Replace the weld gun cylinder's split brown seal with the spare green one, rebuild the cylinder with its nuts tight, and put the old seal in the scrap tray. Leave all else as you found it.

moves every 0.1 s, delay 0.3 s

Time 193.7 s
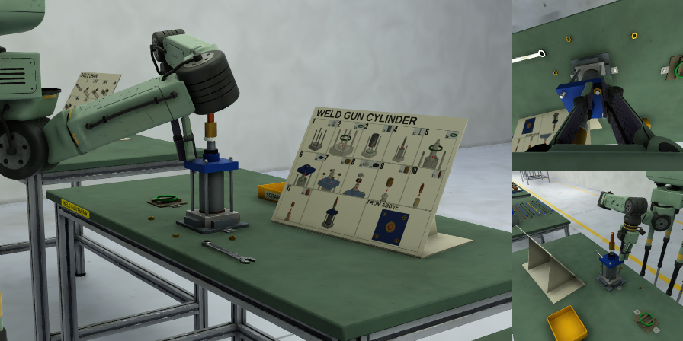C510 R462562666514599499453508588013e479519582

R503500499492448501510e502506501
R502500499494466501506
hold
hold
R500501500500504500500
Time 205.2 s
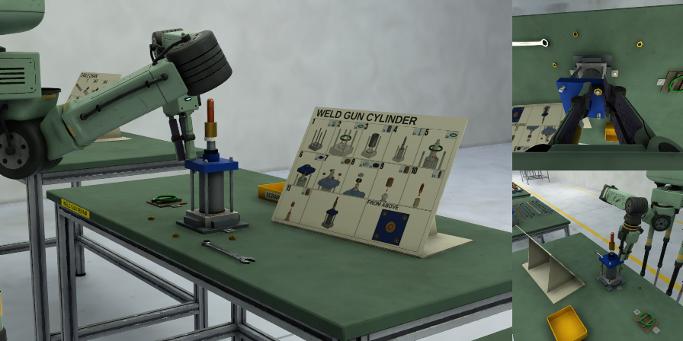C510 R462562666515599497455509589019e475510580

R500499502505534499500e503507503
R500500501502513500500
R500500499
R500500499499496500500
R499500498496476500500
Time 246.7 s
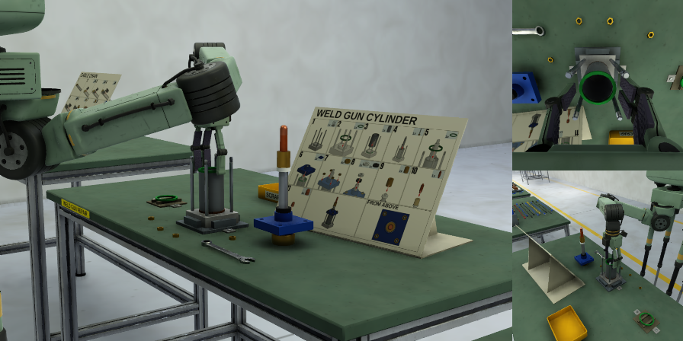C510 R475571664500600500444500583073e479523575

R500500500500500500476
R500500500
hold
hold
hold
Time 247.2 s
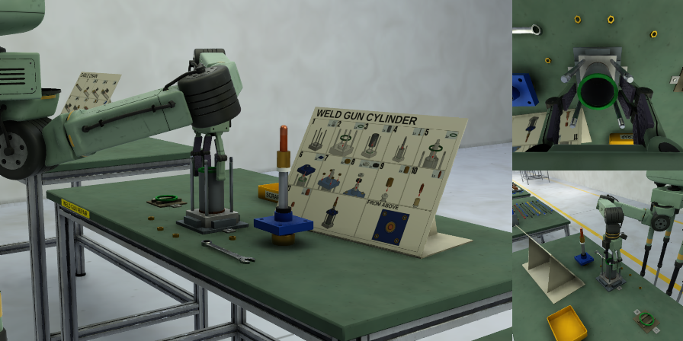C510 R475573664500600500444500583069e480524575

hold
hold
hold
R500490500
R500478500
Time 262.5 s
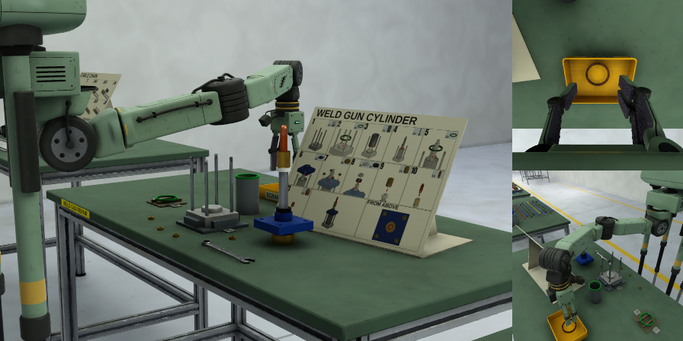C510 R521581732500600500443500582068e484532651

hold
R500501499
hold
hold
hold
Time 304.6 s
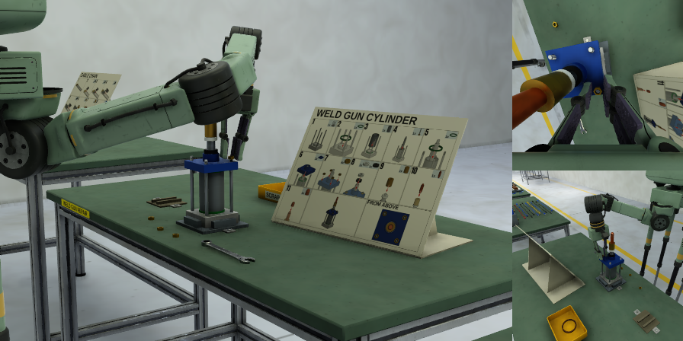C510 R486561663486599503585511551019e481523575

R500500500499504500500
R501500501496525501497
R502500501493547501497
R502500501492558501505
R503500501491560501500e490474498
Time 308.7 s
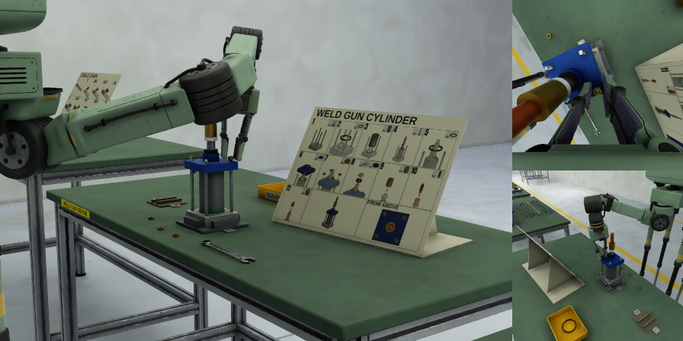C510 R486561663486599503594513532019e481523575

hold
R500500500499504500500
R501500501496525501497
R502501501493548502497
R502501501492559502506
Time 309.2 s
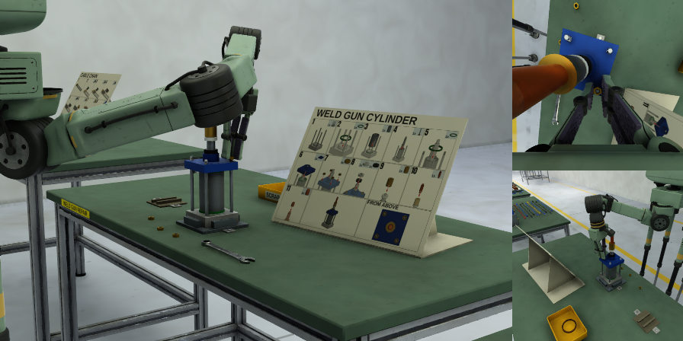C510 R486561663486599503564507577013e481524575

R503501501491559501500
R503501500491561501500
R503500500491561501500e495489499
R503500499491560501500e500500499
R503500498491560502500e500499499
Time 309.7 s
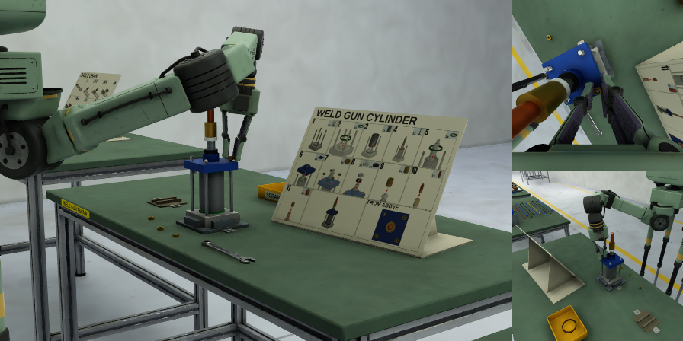C510 R487561663485599503599515507013e478516574

R502500498492560502500e500500498
R502500497491561501500e499499497
R501500497491560501500e499499498
R500500497491560502500e501503498
R500500497491560502500e499499498
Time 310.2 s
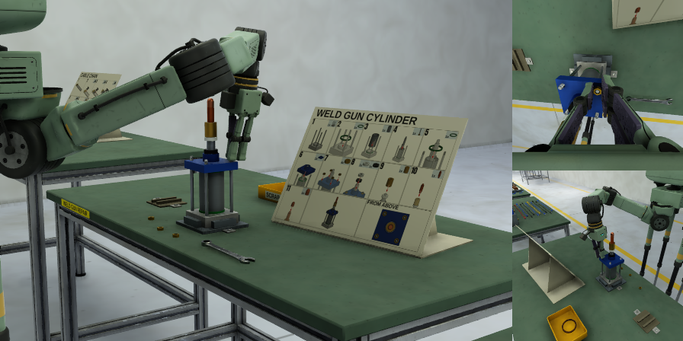C510 R488561663485599503549510413013e477513574

R499500497491558502510e500501498
R499500498494537501506
R500500499498514500500
hold
R500500500500496500500
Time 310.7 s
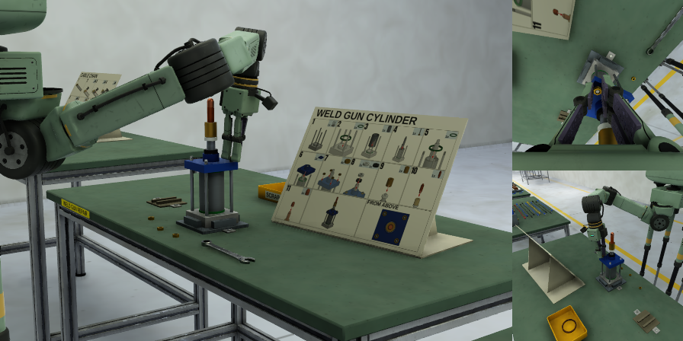C510 R488561661485599503446495416014e477513572

R501500502503475500500
R501501503507453499500
R500501503509442498500e510525505
R500500503509438498500
R499500503509439498500e504510505
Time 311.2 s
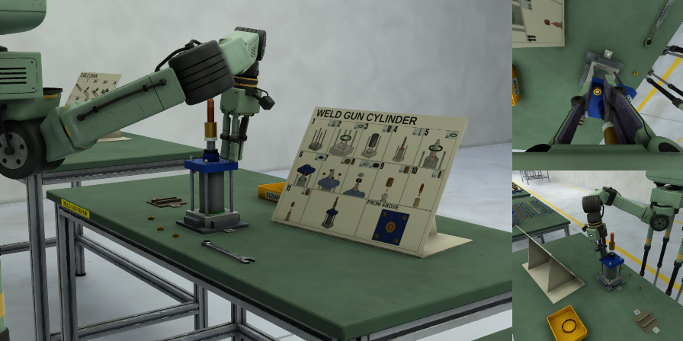C510 R488561661485599502447494415019e477515573

R499500503509439498500e502504504
R498499503509440498500e500498503
R498500502508439498500e501502503
R497500501509438498500e499497500
R497500501509439499500
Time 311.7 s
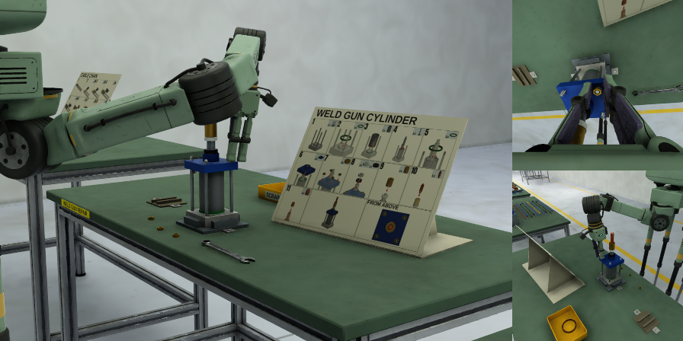C510 R488561663486599503551510414019e481523575

R497499500509440499500e500500500
R497500500509439498500e499498499
R497499498509439498500e498495497
R497499498508444499500
R499500499505464499500
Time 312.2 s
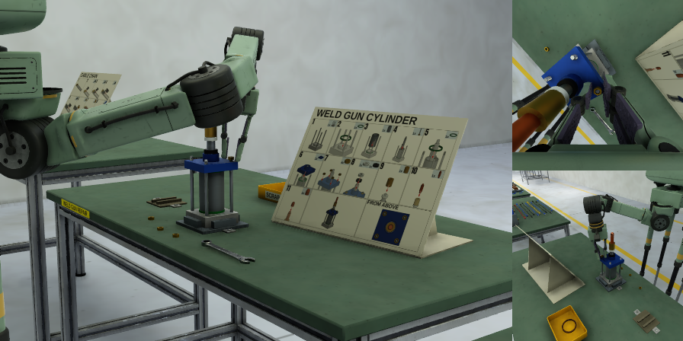C510 R487561664485599503599515509019e481524575

R500501500502486499500
hold
hold
R500500500500500500491
hold
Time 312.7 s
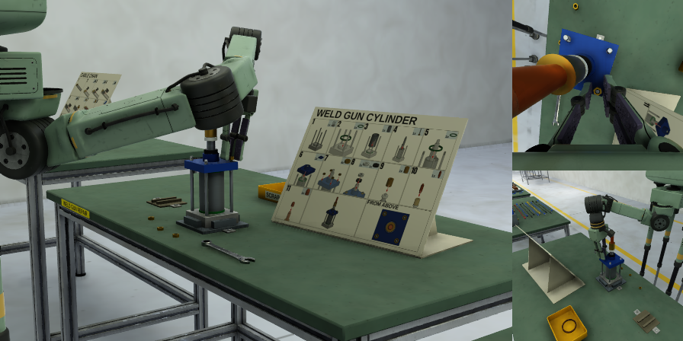C510 R486561663486599503564507576019e481525575

hold
hold
hold
R500500500500501500496
R500500500499505501500
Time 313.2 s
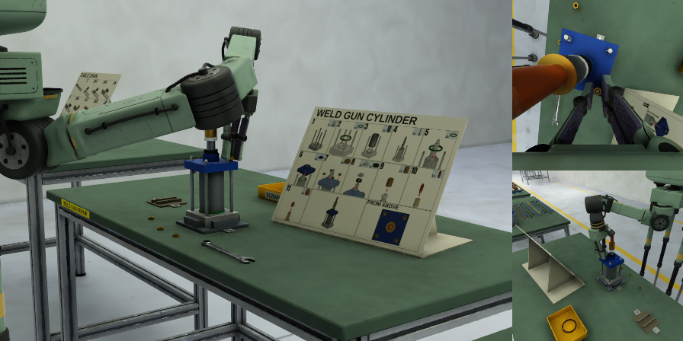C510 R486561663486599503564507577013e481525575

R501500501496525501500
R502500501493546501500
R502500501492557502500
R503500501491561502500
R503500500491562502500
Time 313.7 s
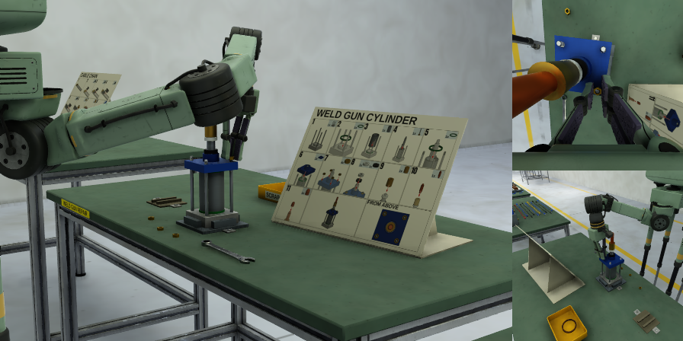C510 R486561663486599503580510559013e481523575

R503500500491561501500e494485499
R503500499491561501500e498495500
R503500498491561502500e500499500
R502500498491561502500e501502499
R502500497491561502500e499498498
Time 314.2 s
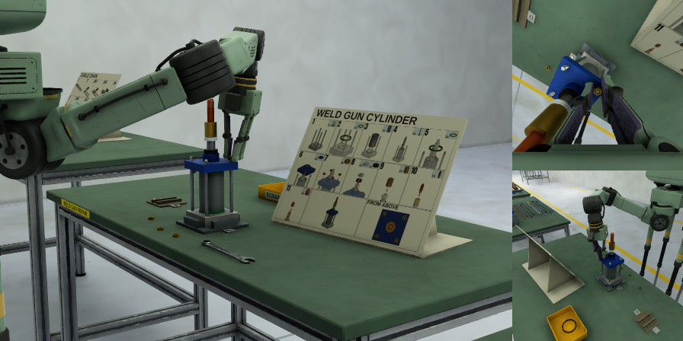C510 R488561663486599503587514453013e477513574

R501500497491560502500e499500498
R500500497491561501500e499499498
R499500497491561501500e499499498
R499500497492556502510e499497499
R499500498494536502506
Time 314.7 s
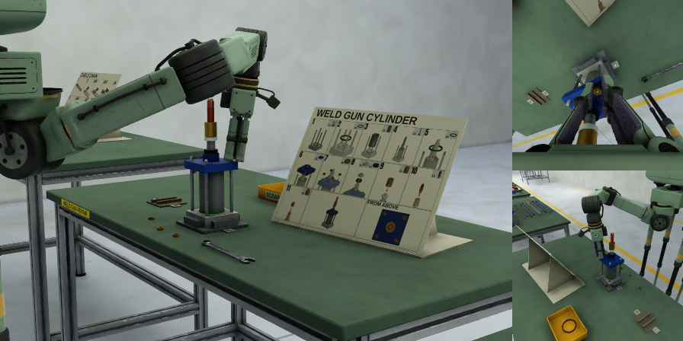C510 R488562662485599503495502400013e477513573

hold
R500500501500502500500
R501500501501496500500
R501500501504475499500e506513502
R501500502507453498500
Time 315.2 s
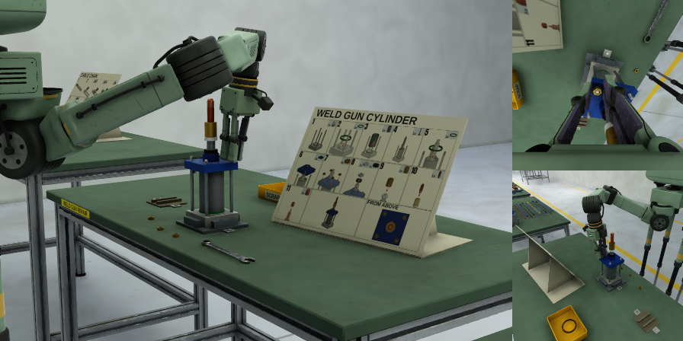C510 R488562661485599503436492424019e476512572

R501501503508441498500
R500500503508440498500
R499500503508440499500e506516506
R499500503509440499500e503508504
R498500503509439498500e501502503
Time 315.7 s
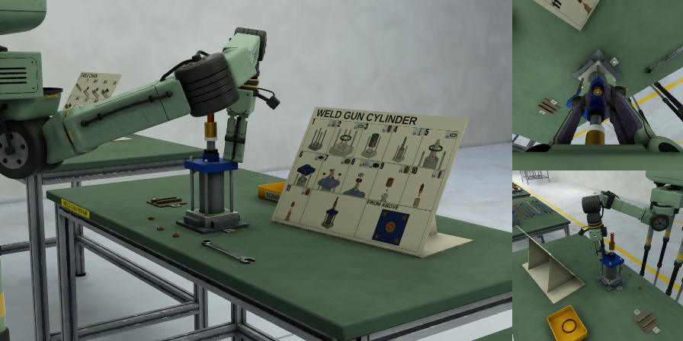C510 R489562662486599503499503400019e479519573

R497499502509438498500e500500501
R497499501509439498500e500499501
R497500501509440498500e500500500
R497500500509440498500e499497499
R497500500509438499500e500501500
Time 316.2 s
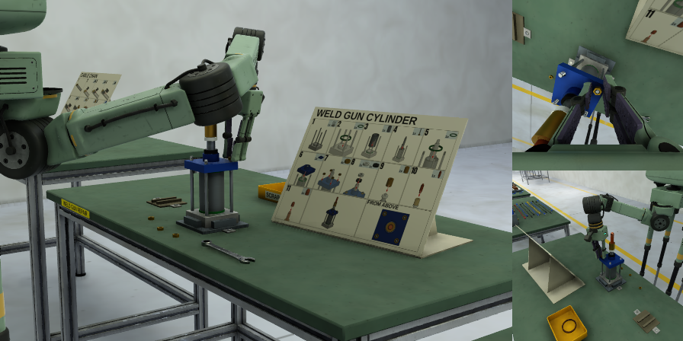C510 R488561663486599503588514456019e481523575

R497499499508440499500e500500500
R497500498508443498491e500501499
R499500498505463499500
R500500499
R500500500500498500500
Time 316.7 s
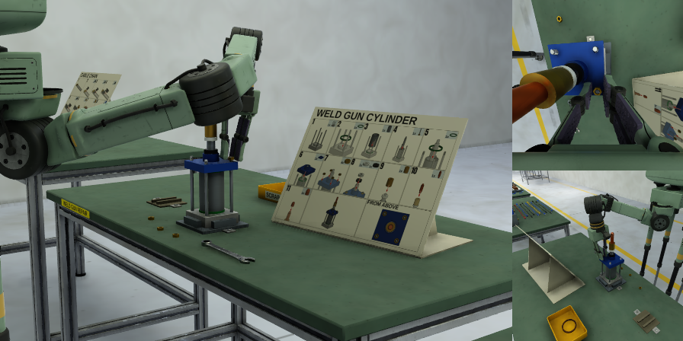C510 R486561663485599503579510560019e481523575

R500500500500504500500
R501500501497525501500
R502500502493548502497
R502500502491559502506
R503500501491561501500
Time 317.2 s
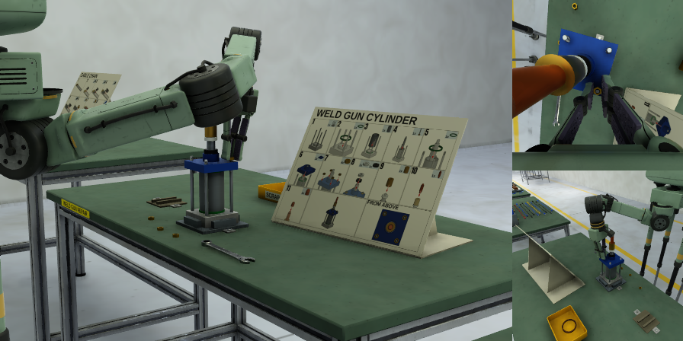C510 R486561663486599503568508573013e481524575

R503500500491562501500e493481498
R503500500491560501500e496489499
R503500499491561502500e499498500
R503500498491560502500e499499499
R502500498491561502500e500501498
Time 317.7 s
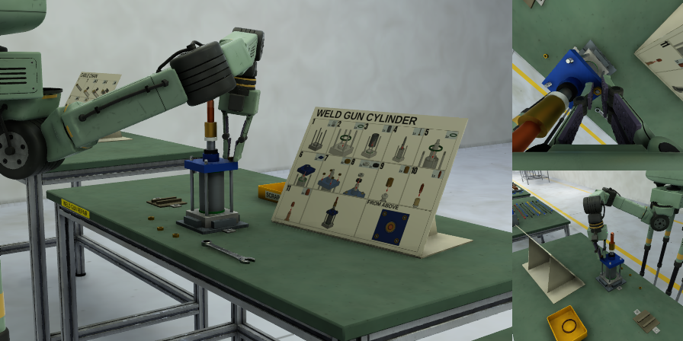C510 R487562663486599503595515473013e477514574

R502500497491561501500e501502498
R501500497491562501500e499499497
R500500497491560502500e499500496
R500500497491561502500e498497497
R499500497491556502500e500501498
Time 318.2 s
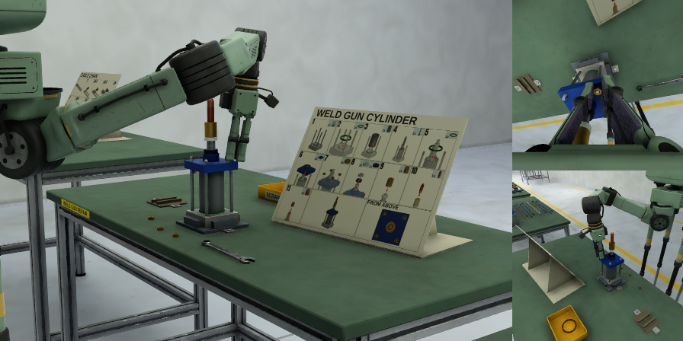C510 R488562662486599503518506402013e477514573

R499500498494537501500
R500500499498514500500
hold
hold
R500500500499500500510
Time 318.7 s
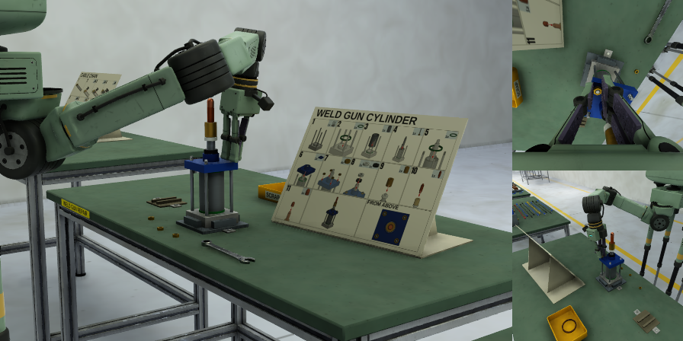C510 R488562661486599503436493423013e477513572

R500500500499500500506
hold
hold
R500500500501496500500
R501500501504475500500e506514502
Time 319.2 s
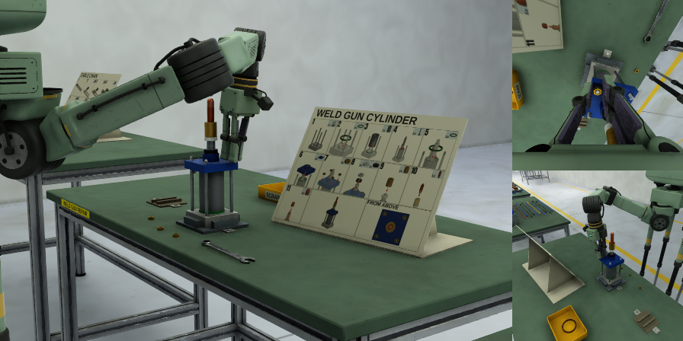C510 R488562661486599502436493424019e476513572

R501500502507453499500
R501501504508443498500
R500500504509440498500
R499500503509439498500e504510504
R499500503509439498500
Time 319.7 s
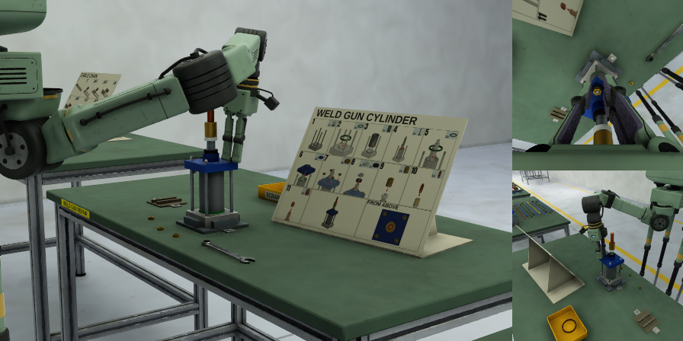C510 R488562661485599503476499403019e478518573

R498500503508440498500e501501504
R497500502508440499500e500500502
R497499501509440499500e499497500
R497499501509439499500e500501500
R497500500509438498500e499497499
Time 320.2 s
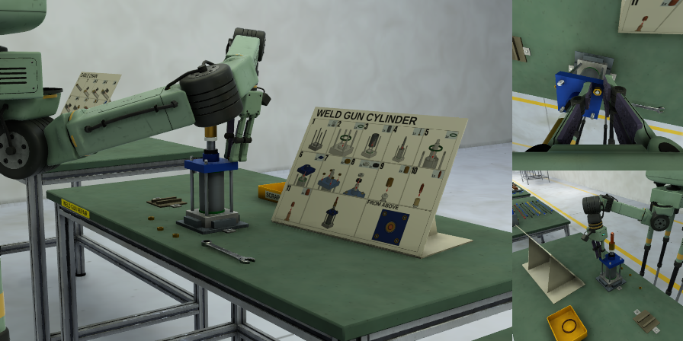C510 R488562663486599503576512436019e481524575

R497500500509439498500e501503500
R497499499509440498500e500500498
R497500498508444499491e500501498
R499500498505463499500
R500500500502487500500
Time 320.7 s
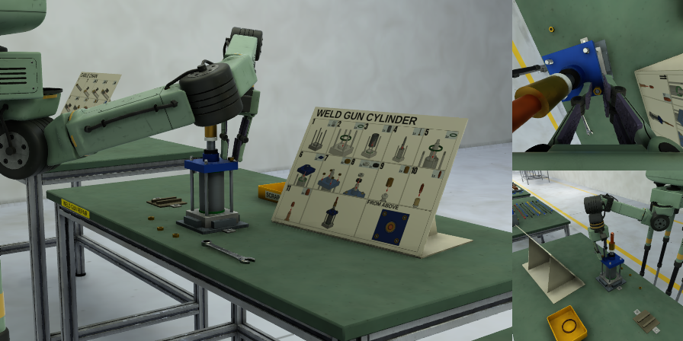C510 R486561663486599503590512541019e481523575

hold
R500500500499504500500
R501500501496525501497
R502500501493547501497
R502500501492558501506
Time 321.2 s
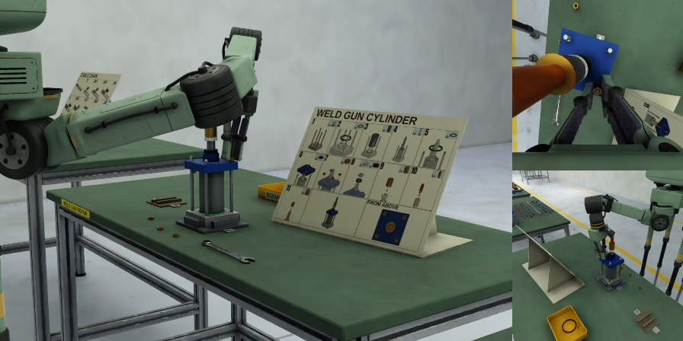C510 R486561663485599503565507576013e481524575

R503500501491561501500
R503500500491560502500
R503500500491562502500e496490499
R503500499491562501500e499498499
R503500498491560501500e499499499
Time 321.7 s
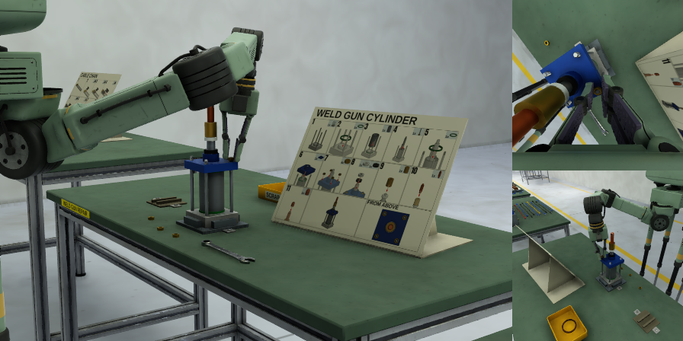C510 R487562663485599503599515497013e478516574

R502500498491561502500e500501498
R502500497491560502500e499498497
R501500497491561501500e499499496
R500500497491561501500e501504497
R499500497491560502500e499500497
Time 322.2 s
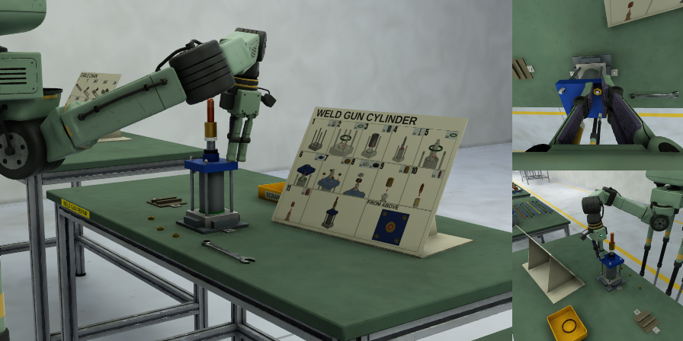C510 R488562663485599503539508408013e477513574

R499500497492557502510e500501498
R499500498494536501506e502505499
R500500499497515501500
hold
R500500501501496500500
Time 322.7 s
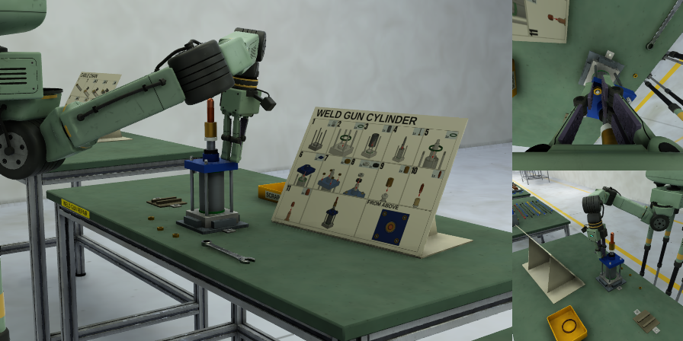C510 R488562661486599503440494420014e477513572

R500500502504475499500
R501500502507452498500
R501501503508442498500
R500500504509440498500
R499500503509439498500e504510505
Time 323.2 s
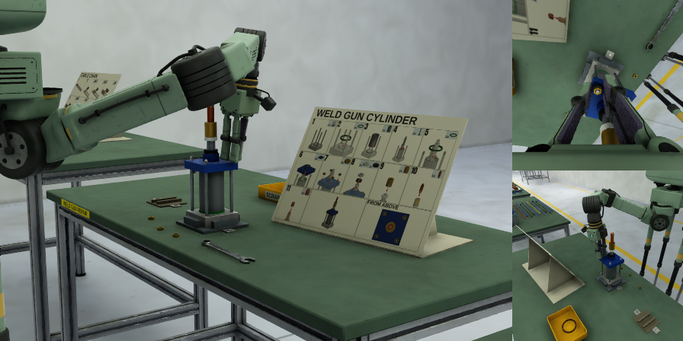C510 R488562661486599503456496411019e478516572

R499500502508440498500e502505504
R498500503508439498500e500498503
R498500503509438499500e500499502
R497499501509439499500e499497500
R497500500509439499500e500501500
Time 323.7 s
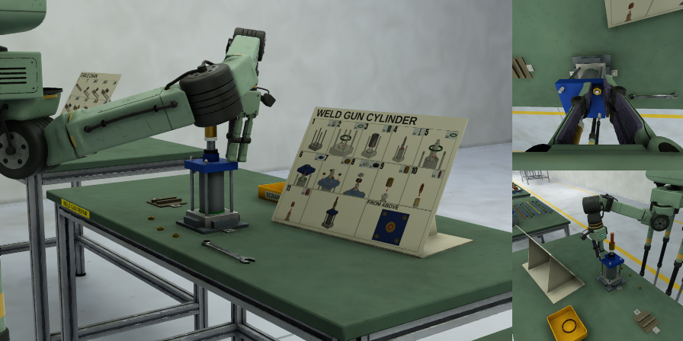C510 R488562663486599503560511421019e481524575

R497500500509439498500e500500500
R497500500509440498500e500501499
R497499499509439498500e500500499
R498499498508442499500e500500498
R499500499505465499500
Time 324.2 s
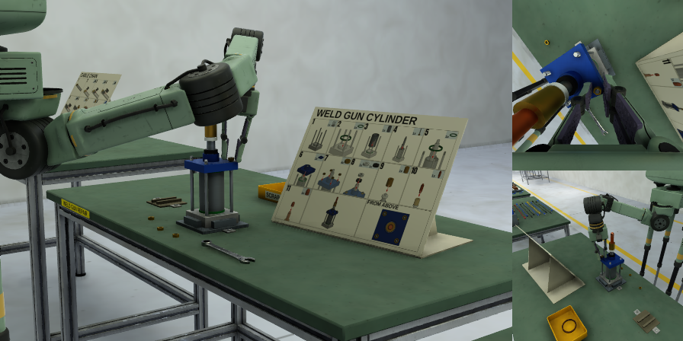C510 R487562663486599503597514520019e481523575

R499501500502487500500
R500500500
hold
R500500500500500500491
hold
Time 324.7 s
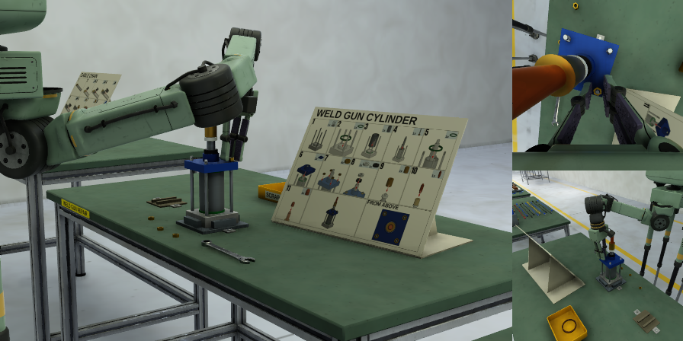C510 R486562663485599503564507576019e481524575

hold
hold
R500500500499504500500
R501500501496525501497e496487499
R502500501493548501497
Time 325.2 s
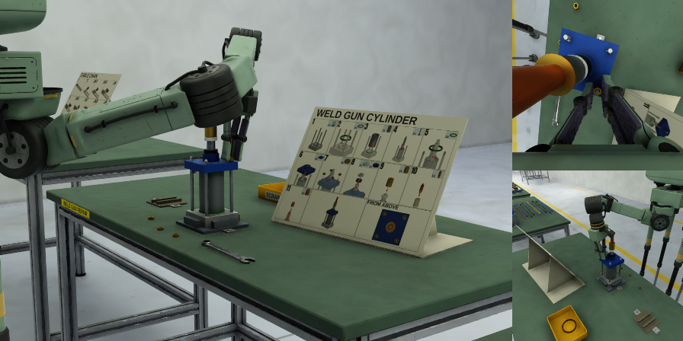C510 R486562663485599503564507576013e481524575

R503500501492559501506
R503500501491560501500
R503500500491560502500e495488500
R503500499491560502500e497493500
R503500499491560502500e500501499
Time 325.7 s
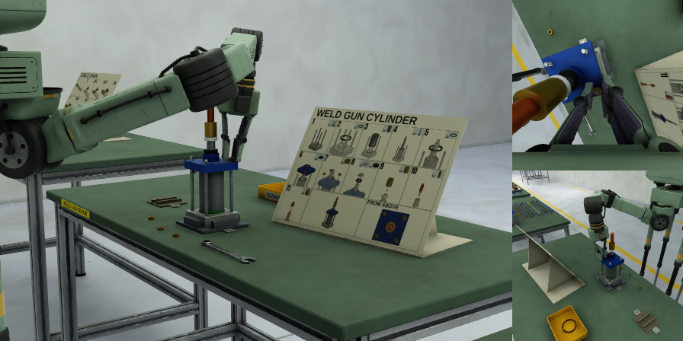C510 R487562663486599503598514517013e478517574

R502500498491560501500e499499499
R502500498491560501500e499499498
R501500497491560501500e501503498
R501500497491560502500e500500498
R500500497491561502500e499499497
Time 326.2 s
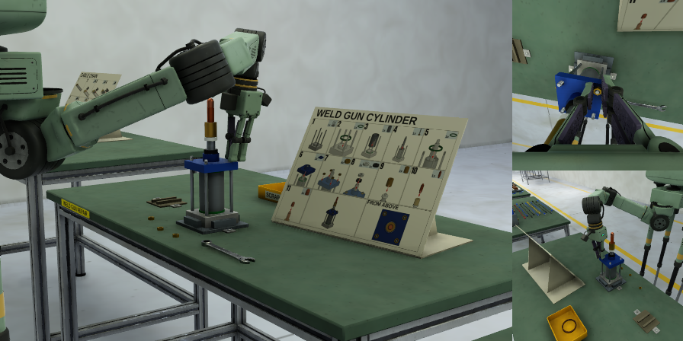C510 R488562663486599503558511419013e477513574

R500500497491561502500e499499497
R499500497492556501510e499500497
R499500498494537501506
hold
hold
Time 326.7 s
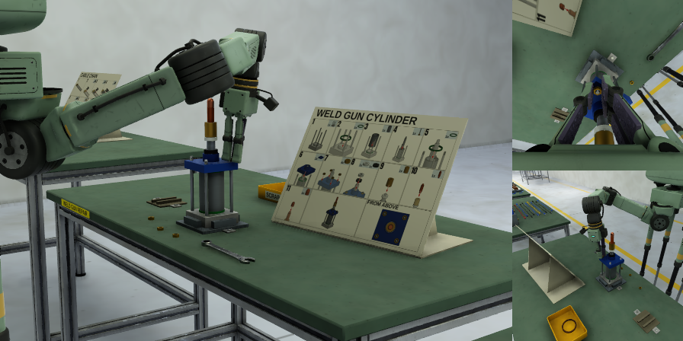C510 R488562661486599503454496411013e477513572

R501500500501496500500
R501500501504476499500
R501500503507453499500
R500501504508441499500
R500501503509439498500
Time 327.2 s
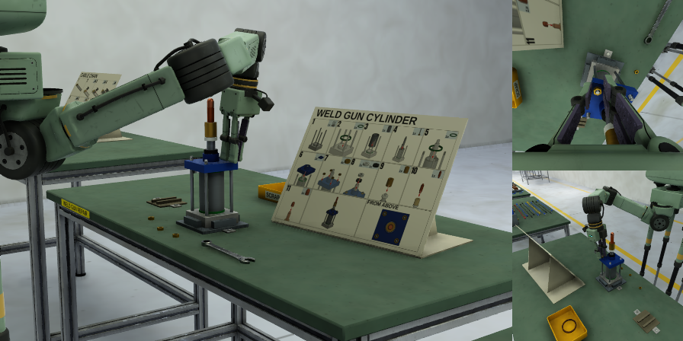C510 R488562661486599503440494420019e476513572

R499500503509438498500
R499499503509439498500e503507504
R498500503509440498500e501500504
R497500502509440498500e500499502
R497500501508439498500e500500502
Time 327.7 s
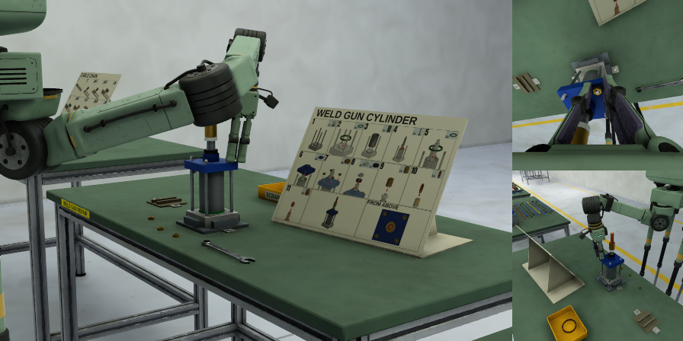C510 R488562663485599503541509409019e480523574

R497499501508440498500e500500501
R497499501509440499500e499497499
R497500500509439499500e500500499
R498500498509439499500e500500498
R498500498508442498491e500501497
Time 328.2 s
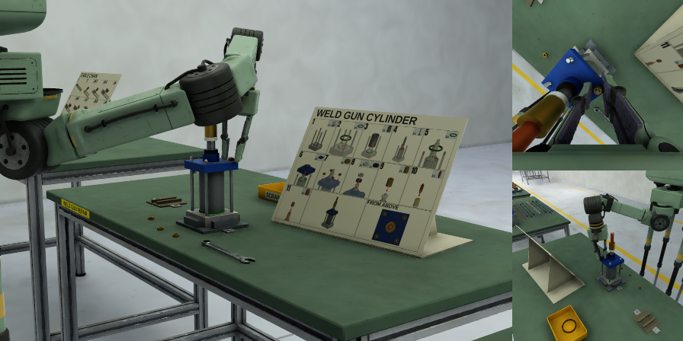C510 R487562663486599503599514498019e481523575

R499500499505463499500
R499500500502486500500
hold
R500500500500504500500
R501500501496525501497
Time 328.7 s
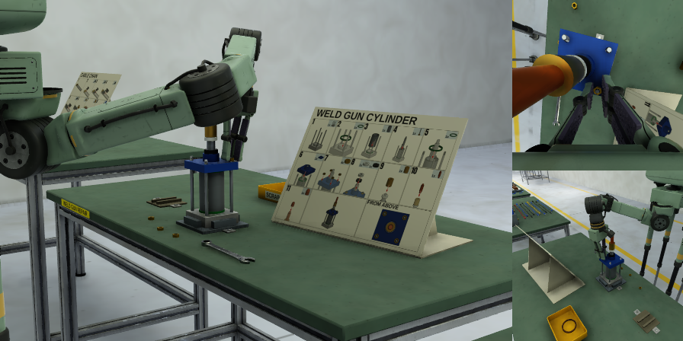C510 R486562663486599503564507576013e481523575

R502500502493548501497
R502500501491559501506
R503501501491560501500
R503501500491561502500e493483499
R503501499492561502500e496491499
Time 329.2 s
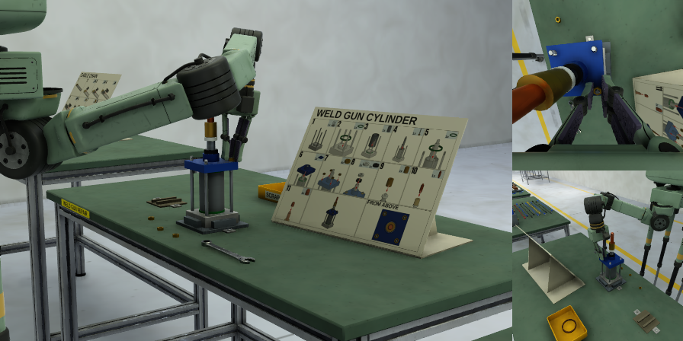C510 R486562663486599503591512539013e480520575

R503500499491561501500e499499498
R503500498491561501500e499498499
R502500498491561502500e500500499
R501500497491561502500e499498498
R501500497491561502500e499498498
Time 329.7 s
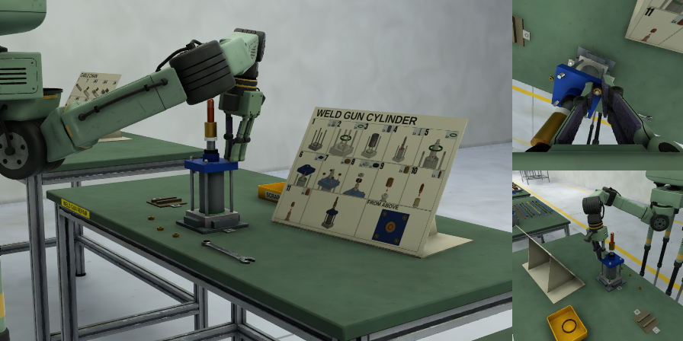C510 R488562663486599503575512435013e477514574

R500500497491561501500e501503497
R500500497491561501500e500501497
R499501497492556502500e500501498
R499500498495536502500
R500500499498514501500e501502501
